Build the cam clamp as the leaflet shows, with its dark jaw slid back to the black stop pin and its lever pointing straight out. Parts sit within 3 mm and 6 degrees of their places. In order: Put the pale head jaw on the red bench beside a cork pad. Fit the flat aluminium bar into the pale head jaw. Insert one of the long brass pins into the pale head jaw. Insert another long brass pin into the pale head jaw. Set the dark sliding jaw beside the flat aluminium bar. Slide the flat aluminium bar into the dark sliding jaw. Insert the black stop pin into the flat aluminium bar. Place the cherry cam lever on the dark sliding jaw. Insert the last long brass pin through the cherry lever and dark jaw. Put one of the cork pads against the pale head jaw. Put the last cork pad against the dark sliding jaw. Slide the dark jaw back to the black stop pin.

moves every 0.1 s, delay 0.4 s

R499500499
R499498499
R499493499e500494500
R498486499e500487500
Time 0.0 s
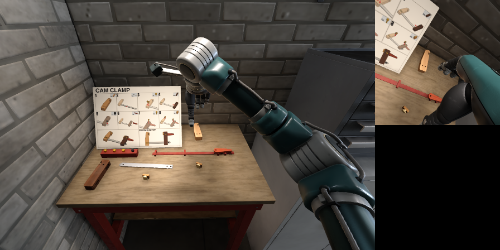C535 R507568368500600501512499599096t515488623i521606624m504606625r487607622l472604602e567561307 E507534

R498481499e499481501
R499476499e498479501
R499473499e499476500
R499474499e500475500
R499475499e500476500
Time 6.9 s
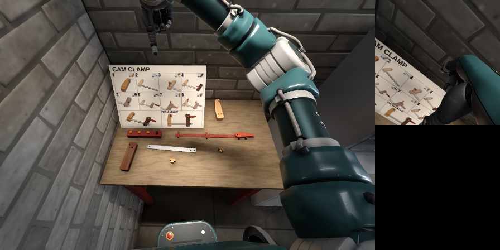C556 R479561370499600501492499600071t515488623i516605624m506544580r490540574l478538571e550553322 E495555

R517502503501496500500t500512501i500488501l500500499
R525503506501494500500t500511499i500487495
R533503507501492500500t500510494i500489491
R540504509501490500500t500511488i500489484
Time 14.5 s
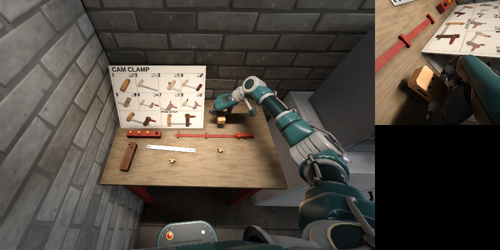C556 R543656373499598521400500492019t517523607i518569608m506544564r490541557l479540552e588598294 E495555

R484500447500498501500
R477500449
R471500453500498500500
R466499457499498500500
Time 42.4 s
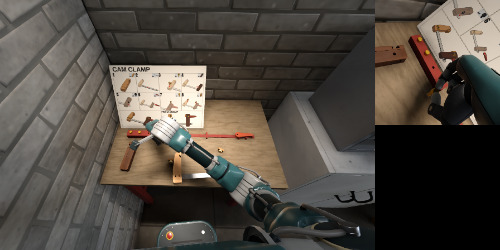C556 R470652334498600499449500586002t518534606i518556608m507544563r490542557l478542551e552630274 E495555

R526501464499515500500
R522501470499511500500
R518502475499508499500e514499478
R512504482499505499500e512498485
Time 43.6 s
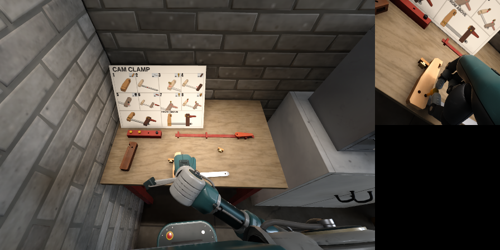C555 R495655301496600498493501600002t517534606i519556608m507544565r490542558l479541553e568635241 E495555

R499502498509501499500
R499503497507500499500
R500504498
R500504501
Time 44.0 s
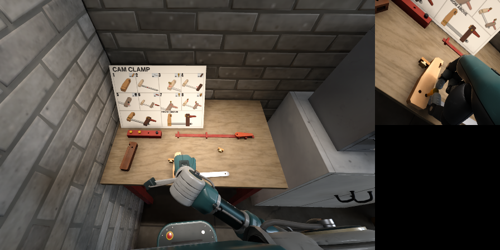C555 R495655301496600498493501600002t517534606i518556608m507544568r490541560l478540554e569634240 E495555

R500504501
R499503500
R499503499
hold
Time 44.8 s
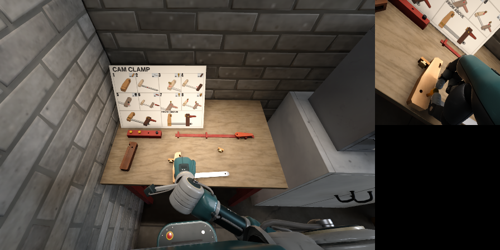C555 R496658301497600507494493600002t517534606i518556608m507544568r490541560l478540554e571634238 E495555

R499508500
R500509499
R500508499
R499506499
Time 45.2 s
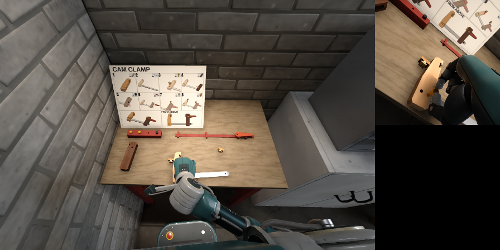C555 R496658301497600507493493600002t517534606i518556608m507544568r490541560l478540554e571634238 E495555

hold
hold
hold
Ri500498499
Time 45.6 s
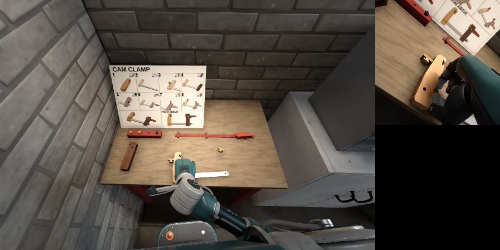C555 R496662301497600507493493600002t517534606i518556608m507544568r490541560l478540554e572634237 E495555

Rt500500499i500499500
Rt500499500i500501500
Rt500498500i500502500
Rt500497501i500503500
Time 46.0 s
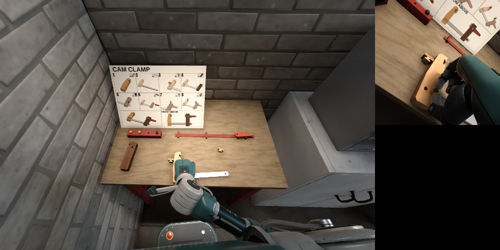C555 R496662301497600507493493600002t517534606i519556608m507544568r490541560l478540554e572634237 E495555

Rt500493502i499509500m500500502r500500502l500500502
Rt500494500i499509500m500499504r500500503l500499504
Rt500497500m500499505r500501503l501499504
Rt500500499r500500502
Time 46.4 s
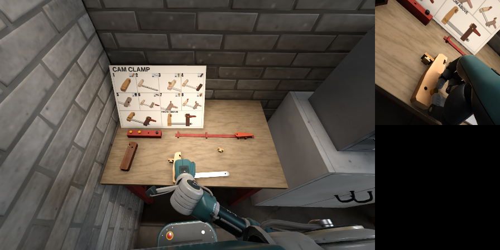C555 R496662301497600507493493600004t517532606i519558608m507544568r490541560l478540554e572634237 E495555

Rm499500503r500500502
R499497500l500500501
R499492499m500500501
R497487501r500499501
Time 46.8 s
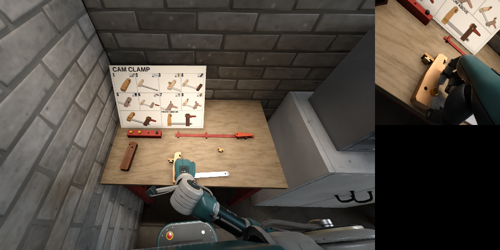C555 R496662301497600507493493600014t517526607i518567608m507543572r490542563l478539558e572634237 E495555

R494485505
R487487513500497500500r500499501e488504518
R480492520500494499500e484504527
R472496527499491499500e479503533
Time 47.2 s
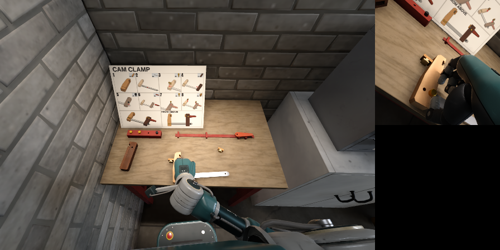C555 R496660301497600507493493600013t517527606i518567608m506543574r490541565l478539559e571634237 E495555

R466498533499488499500e476501538
R463499537499486499500e476498542
R461500539499483499500
R460499540499482499500
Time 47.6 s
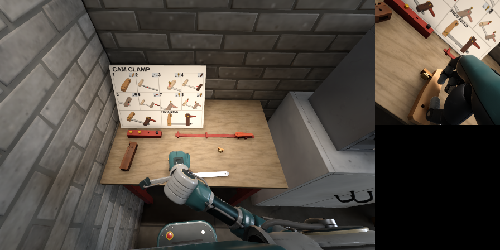C555 R489656307497600506488493599013t517527606i518567608m506543574r490540566l478539560e566635244 E495555

R460499540499481499500
R461499538499482500500
R462499537499483500500
R464499535499485500500
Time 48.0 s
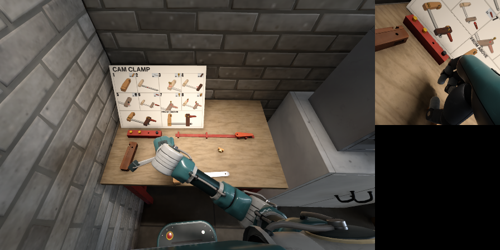C555 R474656323498600504467496594013t517527606i518567608m506543574r490540566l478539560e555634260 E495555

R468500531500487500500
R473500526500489500500
R477500522500492500500
R482501517500494500500e485485517
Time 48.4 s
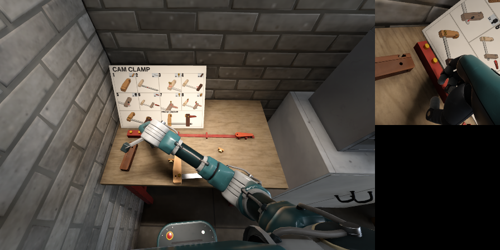C555 R458655339499600501444499583013t517527606i518567608m506543574r490540566l478539560e544628278 E495555

R488503511500496500500e492488514
R493504506e497492510
hold
hold
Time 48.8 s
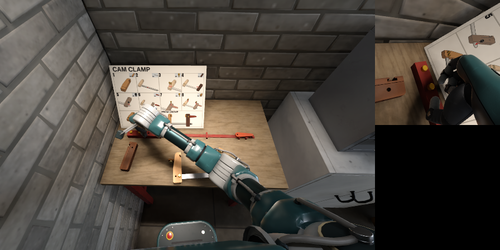C556 R447656350500600500433500574013t517527606i518567608m506543574r490540566l478539560e534621288 E495555

hold
hold
R500501500
R500502500e503496505
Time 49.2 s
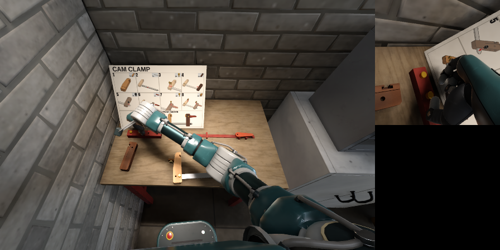C556 R445657352500600500431500572013t517527606i518567608m506543574r490540566l478539560e532617292 E495555

R500504499e505495506
R501506499e504496505
R500509499e502499501
R500509499
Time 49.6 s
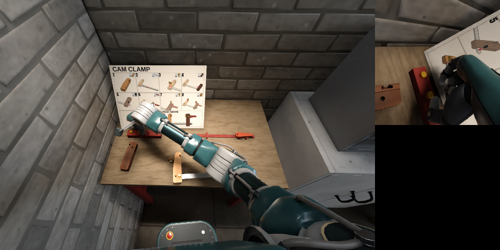C556 R445657353500600500431500573013t517527606i518567608m506543574r490540566l478539560e532617292 E495555

R499508499
R500507499
hold
R500502498
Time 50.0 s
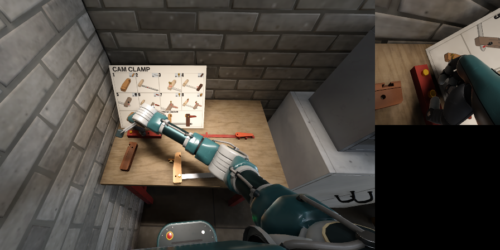C556 R445660353500600500431500573013t517527606i518567608m506543574r490540566l478539560e534616294 E495555

hold
hold
Rt500503500i500497500
Rt500505500i500495500
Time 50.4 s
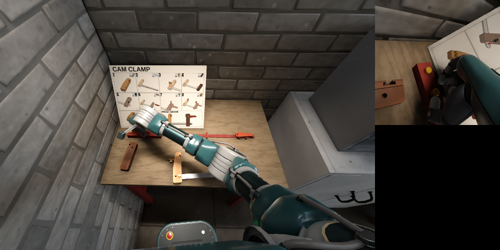C556 R445662353500600500431500573013t517527606i518567608m506543574r490540566l478539560e533617293 E495555

Ri500495500
Ri501494500
Ri501494500
Rt500502500i501494500
Rt500503500i500494500
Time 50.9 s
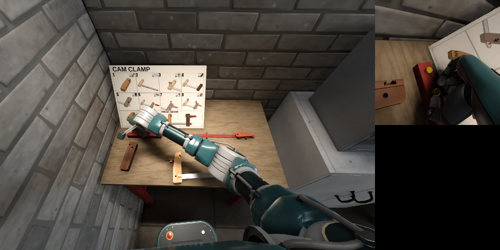C556 R445663352500600500431500573008t517530606i518564608m506543574r490540566l478539560e533617293 E495555

Rt500499500i500499499
Rt501501498i501497497m500500499r500500499l501500499
Rt501504497i501496496m500500497r500500497l501500497
Ri501496498
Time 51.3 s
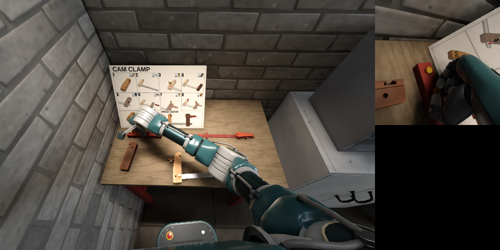C556 R445663352500600500431500573003t517532607i519557609m506543574r490540566l478539560e533617293 E495555

Rt500504499m500500497r500500497l501500497
R500499499i501495498m500500497r500500497l501501497
R499496500m500500497
R499492500m500500497r500500497l500500498
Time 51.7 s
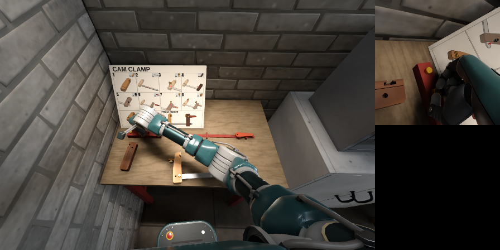C556 R445662352500600500431500573002t518533606i519557607m507543572r490540564l479539558e533617293 E495555

R499485499m500500497r500501497l500500498
R501480498
R505479494m500500497r500501498l500501498
R510482488500502500500
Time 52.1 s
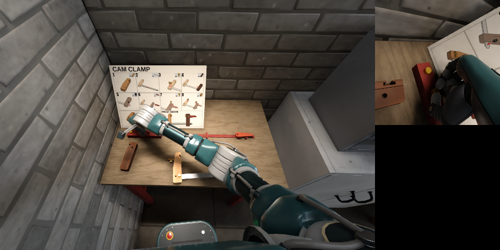C556 R445662353500600500431500573001t518534606i519556608m507543569r490540561l479540554e534617293 E495555

R517488479500505500500
R524494472499508501500m500501498r500501499l500501499
R529499465499512501500
R533500462499515500500
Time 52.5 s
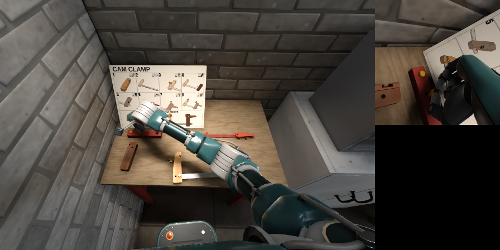C556 R447654351500600500431500573001t518534607i519556608m507543565r490541558l479540552e535616294 E495555

R534500460499517500500m500501500r499501499
R534500460499518500500
R534501460499518500500e522514469
R533501461499518500500e521511469
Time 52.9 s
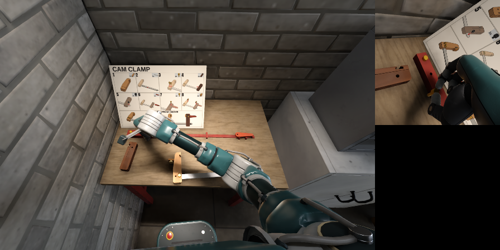C556 R457652339498600500442499582002t518534607i519556608m507544563r490542557l478541551e544622288 E495555

R533501462499517500500
R531501463498516500500
R528501466498514499500
R524500470499511499500
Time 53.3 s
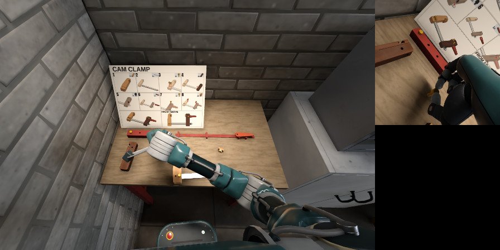C555 R472651323497600499465500593002t518534607i519556608m507545563r490542556l478541551e555629275 E495555

R520501475499508499500
R516502479499506500500
R511504485500504500500
R507506490e510498493
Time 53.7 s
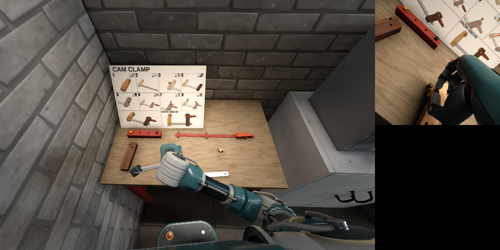C555 R484652309496600498486501599002t518534607i519556608m507545563r490542556l478541551e563633261 E495555

R503506495
R501506498500500499500
hold
hold
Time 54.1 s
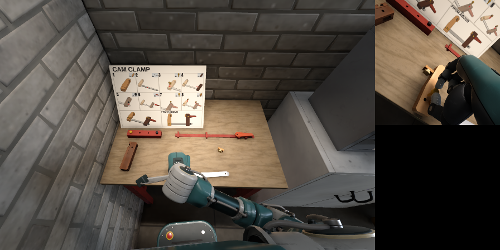C555 R491653302495600498493501600002t518534607i519556608m507545563r490542556l478541551e568633253 E495555

hold
R499503498502500501500
R499506498505500501500
R499506498
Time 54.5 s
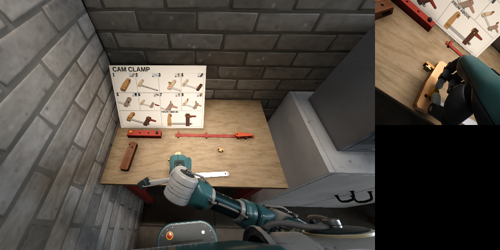C555 R492655301496600498493501600002t518534607i519556608m507545563r490542556l478541551e570633252 E495555

R499504499
R500504500
R500504500
R500503500
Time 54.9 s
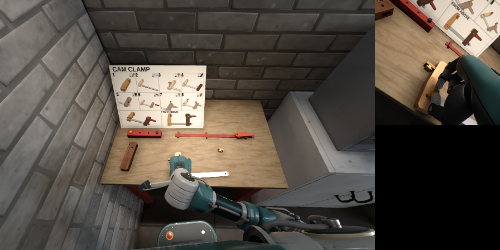C555 R491656301495600502493497600002t518534607i519556608m507545563r490542556l478541551e571633251 E495555

R499502499
R499502499
hold
hold
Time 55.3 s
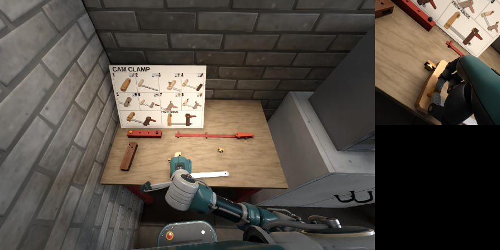C555 R492658301495600502493497600002t518534607i519556608m507545563r490542556l478541551e572633250 E495555

hold
R499502499
R499505499t499504497i500496498r500501500
R499508499
R499509500
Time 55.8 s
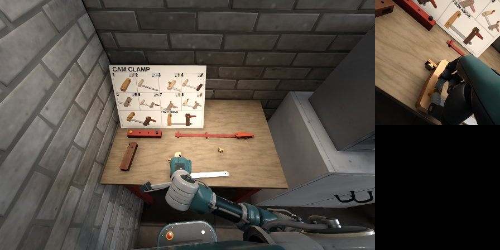C555 R492658301495600502493497600002t518534607i519556608m507545563r490542556l478541551e572633250 E495555

R500508499
R500506499t500502498i501497499
Rt500501498m500499502r500499501l501500502
Rt500500499m500499503r500499503l501499502
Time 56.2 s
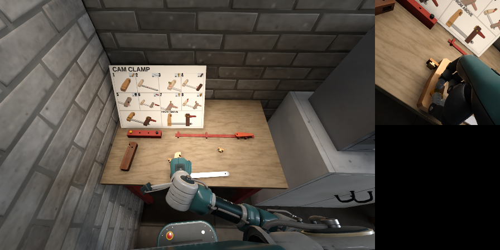C555 R491661301495600502493497600002t517534606i518557608m507545563r490543556l478541551e572632249 E495555

Rt500501499i500497499m500499503l500499502
R499502499
hold
Rt500500499i500499500m500500499r500500499
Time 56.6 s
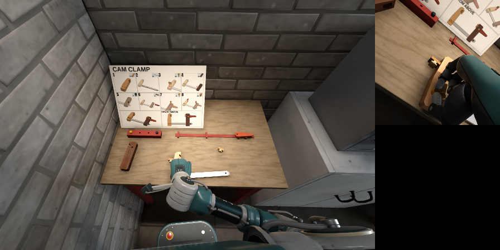C555 R491663301495600503493497600002t518534606i519557608m507545564r490542557l479541552e573632249 E495555

R500502499500500500500t500499500i501500500
Rt500498500i500501500
Rt500497501i500503500
Rt500497500i500503500
Rt500494502i500508500m500500502r500500501
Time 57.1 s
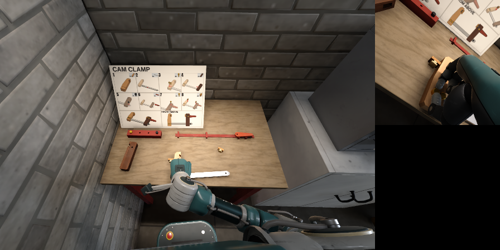C555 R491663301495600503493497600002t518534606i518557608m507544566r490542559l478540553e573632249 E495555

Rt499490500i498512499m500500505r500498503l500500502
Rt498487501i498516499m500500506r500497504l500500503
Rt498489501i498512500m500500506r500498504l500500503
Rt499495500r500500502
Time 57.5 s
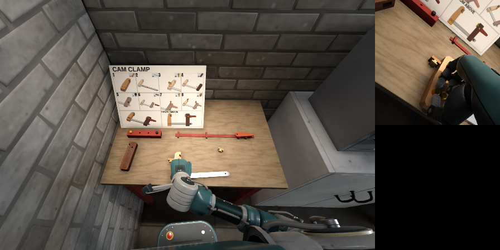C555 R492663301495600503493497600006t518530606i519559608m507544565r490542558l478540553e573632248 E495555

Rr500500502l500500502
Rm500500501r500500502
Rr500500502l501500501
R499498500r500501502l501499502
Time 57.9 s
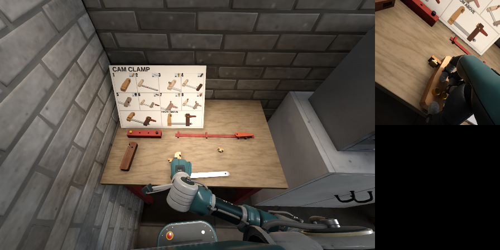C555 R492663301495600503493497600027t516517607i517575607m507544572r490539562l478540556e573632248 E495555

R499494500
R498489500
R493486501501498500500e495500509
R486486504501495500500
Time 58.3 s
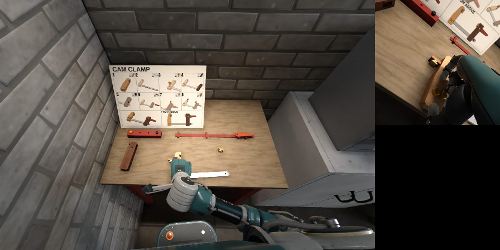C555 R492663301495600503493497600030t516516607i516577608m507544574r490540565l478540558e573632248 E495555

R476491509500488500500
R466496513500481499500
R458499517501473499500
R455500518501467499500
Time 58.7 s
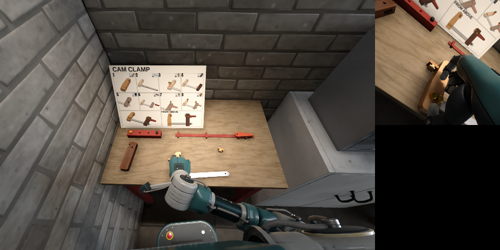C555 R490659302494600503491496600030t516516607i516577608m507544574r490540566l479539560e572633250 E495555

R455500518501464499500e489486548
R456499517501463499500
R456499517500463499500
R456499516500464499500
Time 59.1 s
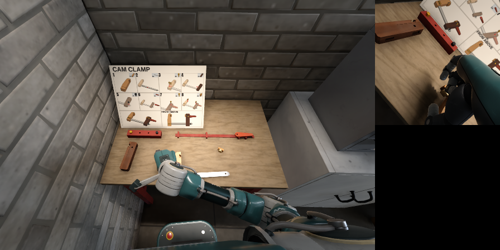C555 R475657307495600502461496592030t516516607i516577608m507544574r490540566l479539560e566632261 E495555

R457499516500466499500
R460499515500469499500
R465500513499475500500
R471502510499481500500
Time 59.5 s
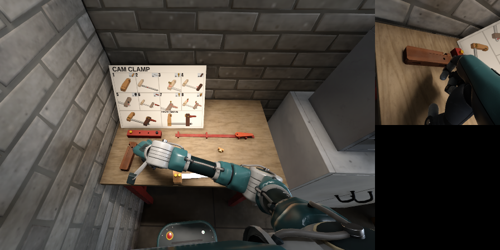C555 R457657315498600501420498560030t516516607i516577608m507544574r490540566l479539560e559625280 E495555

R479505507500487500500
R487507504501492500500
R495506501
R499502500500499501500
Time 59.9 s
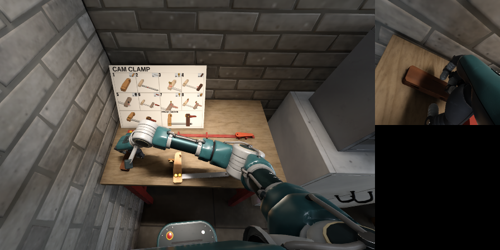C556 R442657321500600500403500523030t516516607i516577608m507544574r490540566l479539560e546616295 E495555

hold
hold
R499505499
R499510499
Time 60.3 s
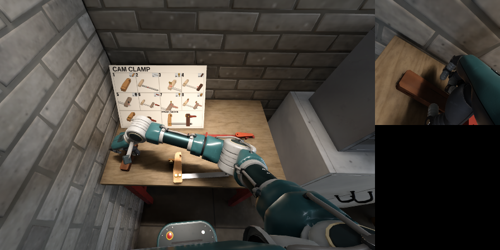C556 R438660322500600500401500513030t516516607i516577608m507544574r490540566l479539560e540613298 E495555

R499514498500500499500
R499514499
R499512499
R500509499
